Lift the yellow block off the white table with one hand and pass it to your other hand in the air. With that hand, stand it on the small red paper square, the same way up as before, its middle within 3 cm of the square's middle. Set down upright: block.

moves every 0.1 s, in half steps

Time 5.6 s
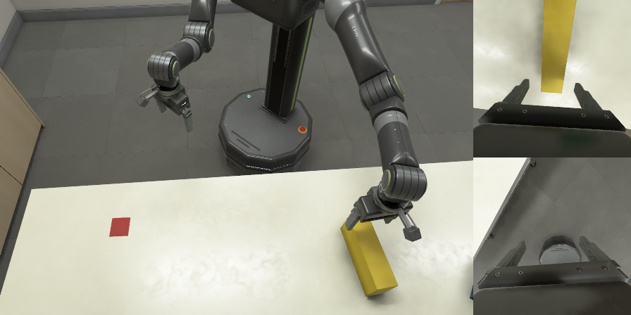C557 R450703418500600500424500565110e466674485 L582700331500600500402500482092e592655404

R500510502 L499510506
hold
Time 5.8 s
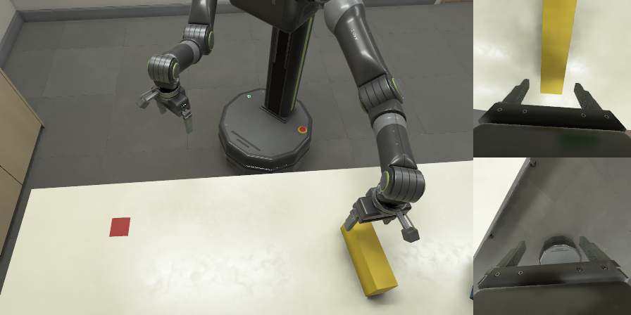C557 R450703418500600500424500565110e466675485 L582701331500600500402500482092e592657404

hold
hold
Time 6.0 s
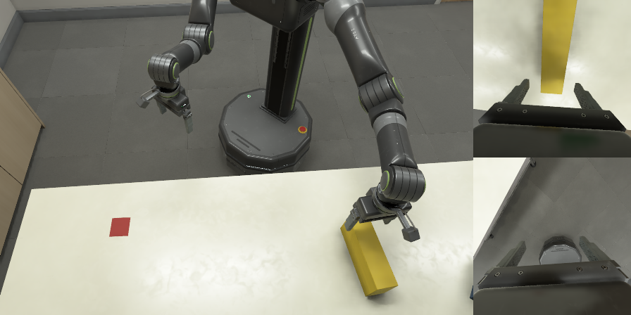C557 R450703418500600500424500565110e466675485 L582701331500600500402500482092e592657404

hold
L500498504
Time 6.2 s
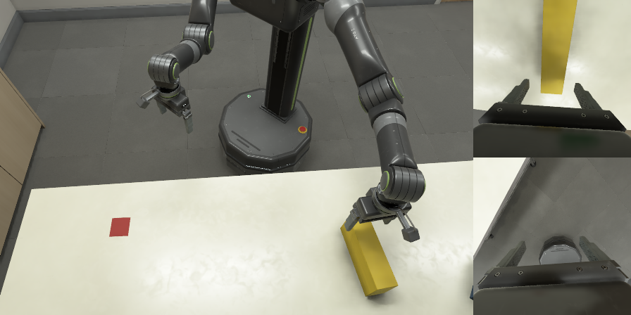C557 R450704418500600500424500565110e466675485 L582701331500600500402500482092e592657404

L500504504
L499520506
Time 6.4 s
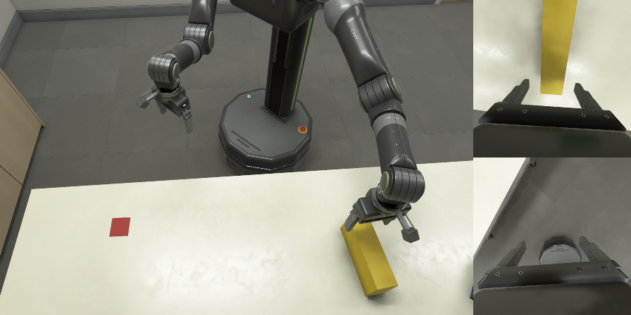C557 R450704418500600500424500565110e466675485 L582702331500600500402500482092e592657404

L499540506
L500558504
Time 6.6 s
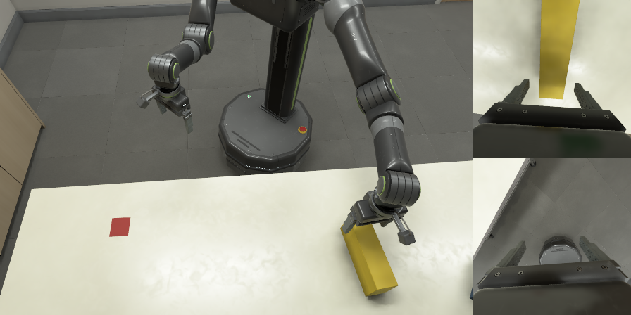C557 R450704418500600500424500565110e466675485 L582707331500600500402500482092e591659404

L500564504
L497558506
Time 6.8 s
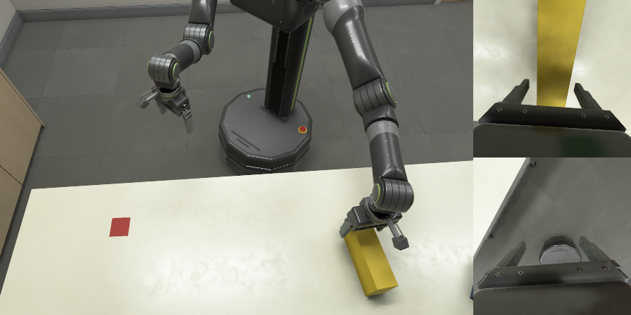C557 R450704418500600500424500565110e466675485 L582715331500600500402500482092e590661404

L497542506
L499526506
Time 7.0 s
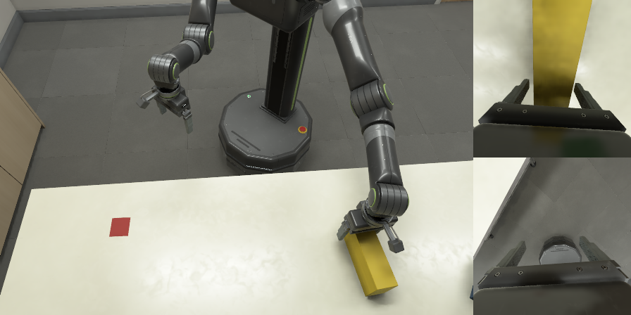C557 R450704418500600500424500565110e466675485 L581719331500600500402500482092e588663405

L500512504
hold
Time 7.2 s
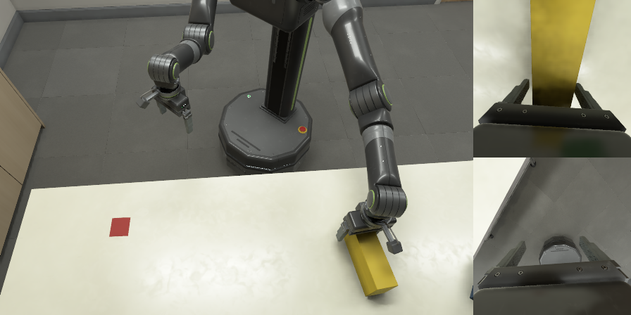C557 R450704418500600500424500565110e466675485 L581721331500600500402500482092e588663405

hold
hold
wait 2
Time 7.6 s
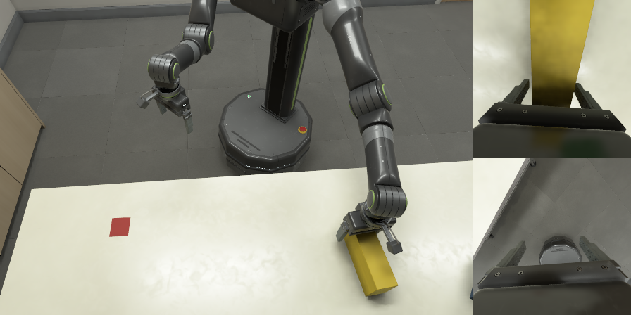C557 R450704418500600500424500565110e466675485 L581720331500600500402500482092e587663405

L501496508
L501494512
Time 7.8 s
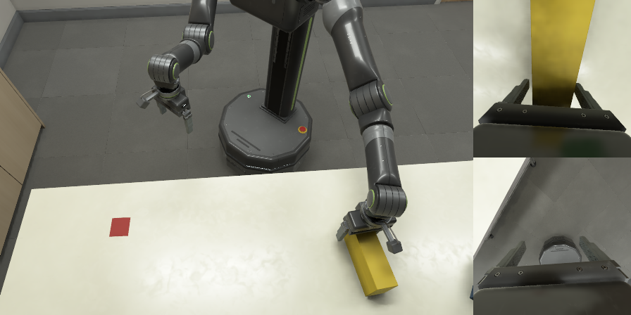C557 R450704418500600500424500565110e466675485 L581720331500600500402500482092e588663405

hold
hold
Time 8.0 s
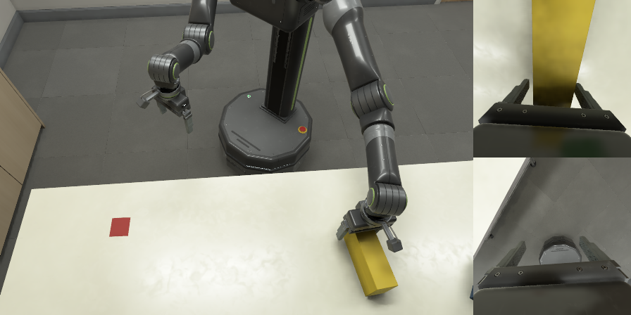C557 R450704418500600500424500565110e466675485 L582720332500600500402500482092e589664405

hold
L500496504500500500460
L500496504500500500460
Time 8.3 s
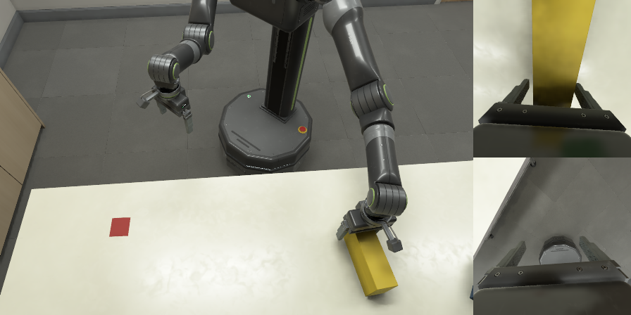C557 R450704418500600500424500565110e466675485 L582720332500600500402500482092e589664405

L499498506500500500460
L499498506500500500460
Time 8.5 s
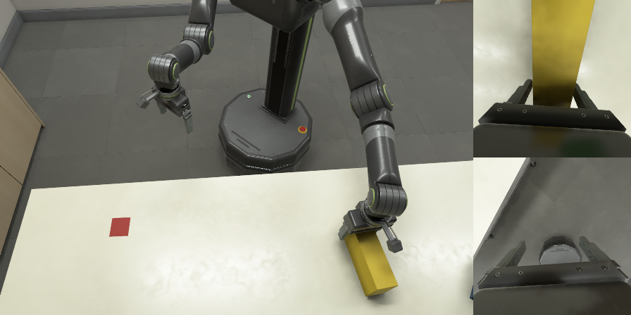C557 R450704418500600500424500565110e466675485 L581720332500600500402500482074e589664405

L499496506500500500460
L499496506498500500460
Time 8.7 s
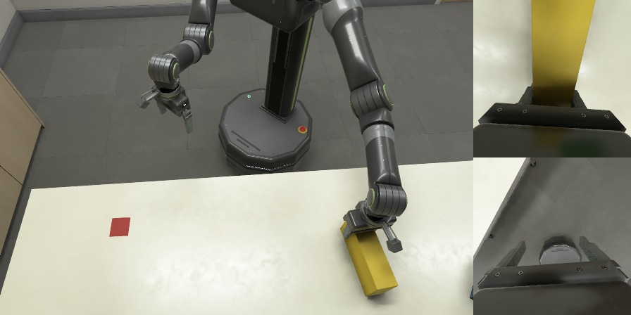C557 R450704418500600500424500565110e466675485 L581720332500600500402500482054e589664405

L501496506498500500490
L501496504500498500490
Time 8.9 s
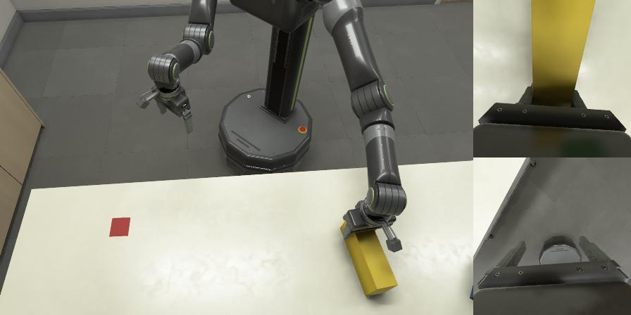C557 R450704418500600500424500565110e466675485 L581720332500600500402500482054e589664406

L500492504500498500490
L498476504
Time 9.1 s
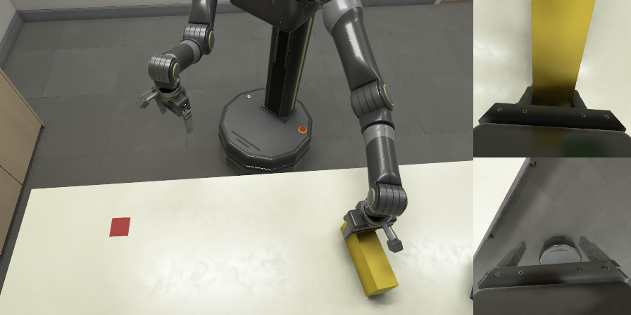C557 R450704418500600500424500565110e466675485 L581720332500600500402500481054e589664405

L501452504
L501420504
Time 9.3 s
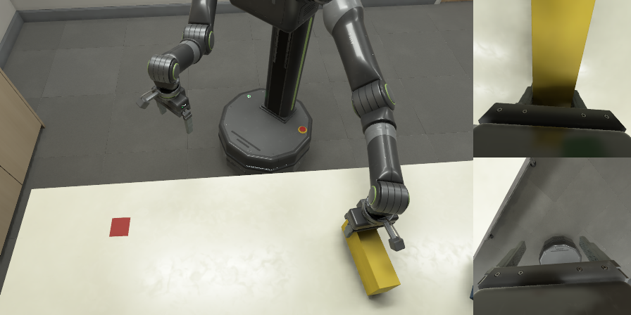C557 R450704418500600500424500565110e466675485 L581717332500600500402500481054e590662405

L499406506
L499420506
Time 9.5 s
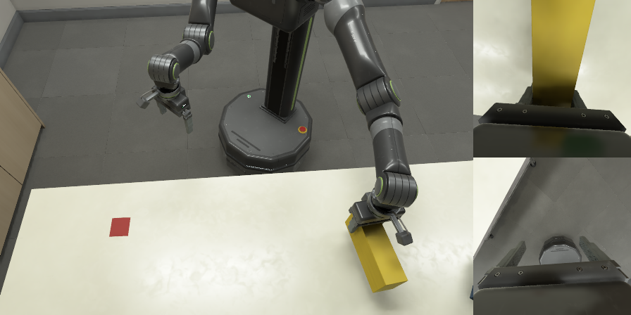C557 R450704418500600500424500565110e466675485 L582705332500600500402500481054e592659404

L500446504
L500474504
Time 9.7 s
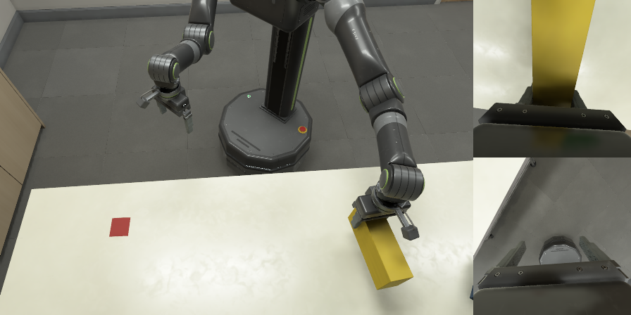C557 R450704418500600500424500565110e466675485 L581699332500600500402500481054e592657404

hold
L500496504
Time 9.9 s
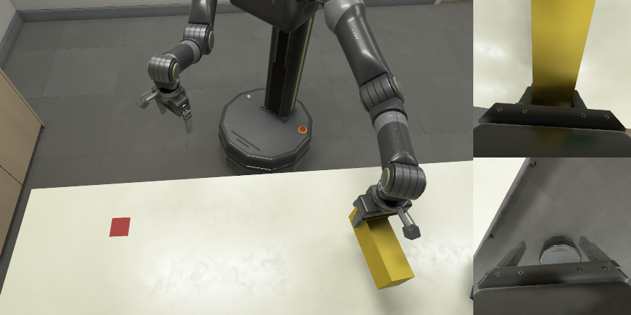C557 R450704418500600500424500565110e466675485 L581699332500600500402500481054e593656404

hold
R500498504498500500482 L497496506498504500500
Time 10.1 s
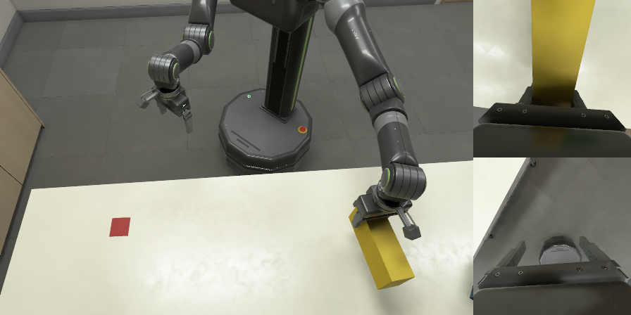C557 R450704418500600500424500565110e466675485 L581699332500600500402500481054e592656404

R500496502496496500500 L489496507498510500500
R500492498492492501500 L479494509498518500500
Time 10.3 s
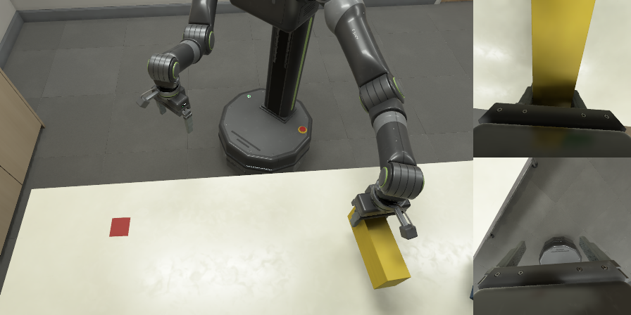C557 R450703418500600498423501564110e466676485 L580699332500600500401500486054e592657404

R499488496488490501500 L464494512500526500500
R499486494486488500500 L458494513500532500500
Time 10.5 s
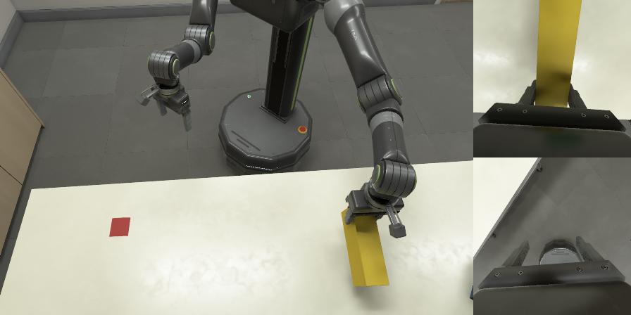C557 R450702417500600493420504560092e466677485 L576698333500600500400500497054e591658404

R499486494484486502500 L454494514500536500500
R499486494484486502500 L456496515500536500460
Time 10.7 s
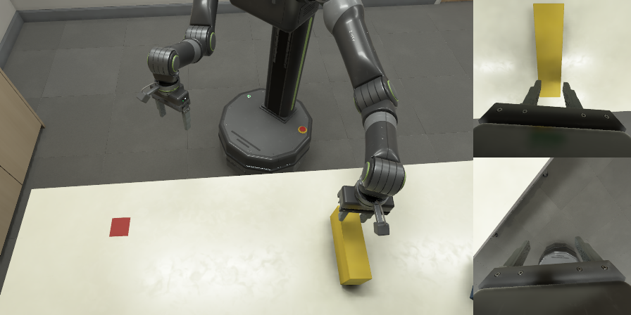C557 R450700416500599487417507555092e467678486 L571698334500600500401500511044e590659404

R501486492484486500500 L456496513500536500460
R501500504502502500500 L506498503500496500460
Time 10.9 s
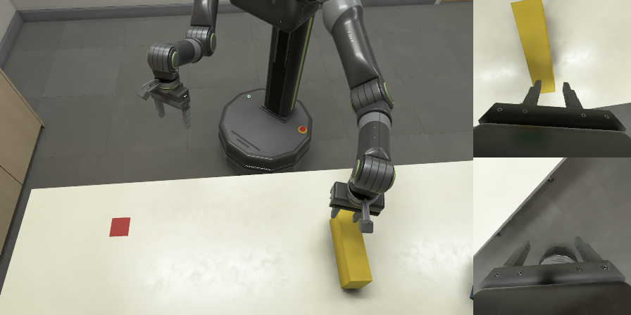C557 R450699415501598483415510552092e467679487 L567698335500600500402500521044e587660404

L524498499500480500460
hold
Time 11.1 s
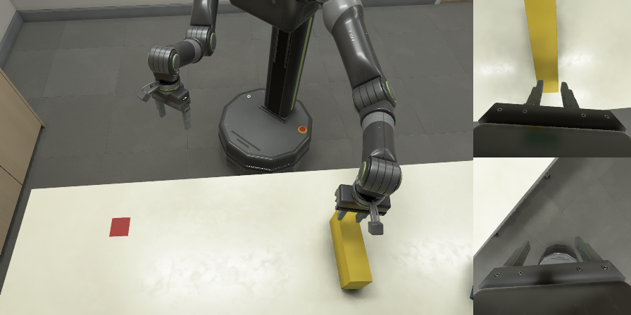C557 R450700415500599486417507555092e467679486 L570698334500600500401500513028e589659404

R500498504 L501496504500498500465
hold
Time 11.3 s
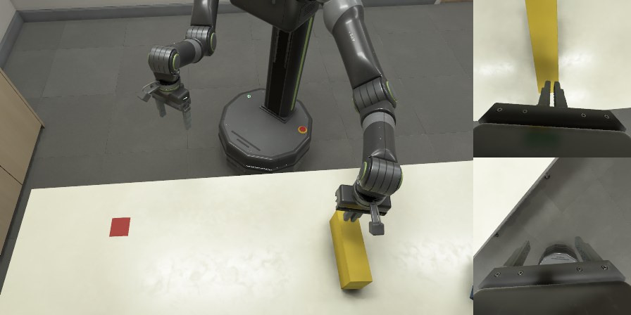C557 R450700415500599486417507555092e467679486 L570698334500600500401500512000e589659404

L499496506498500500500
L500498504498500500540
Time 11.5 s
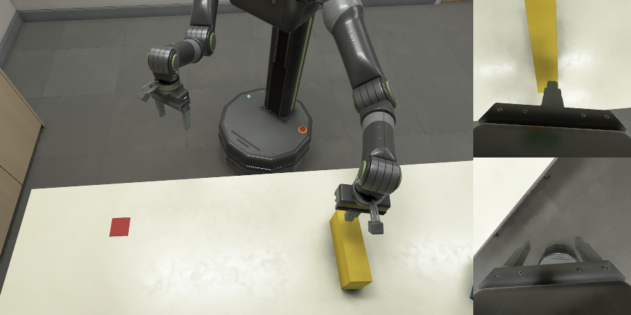C557 R450700415500599486417507555092e467679487 L570698334500600500401500513000e589660404

L503500504500496500540
L505502507500490500540
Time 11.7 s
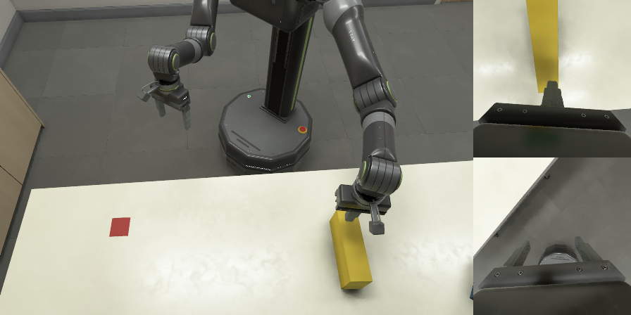C557 R450700415500599486417507555092e467679487 L570698334500600500401500510000e589660404

L509504509500486500540
L511506509500482500540
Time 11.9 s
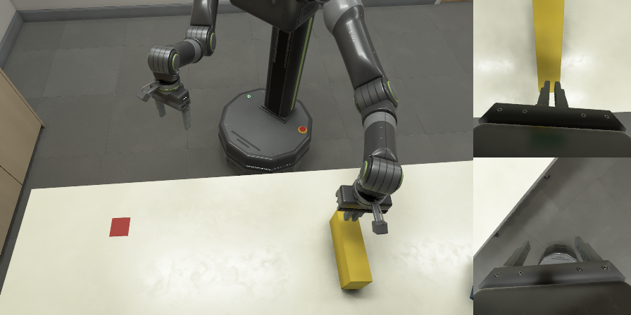C557 R450700415500599486417507555092e467679487 L572699335500600500400500504016e590660404

L509504507498484500540
L505502507498490500540
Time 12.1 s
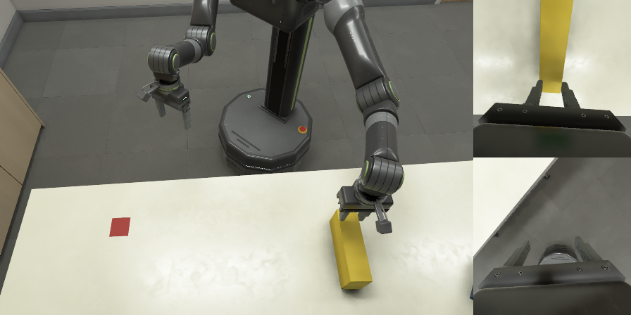C557 R450700415500599486417507555092e467679487 L572700335500600500400500500038e591661405

L503500506500496500540
L501498504500498500540
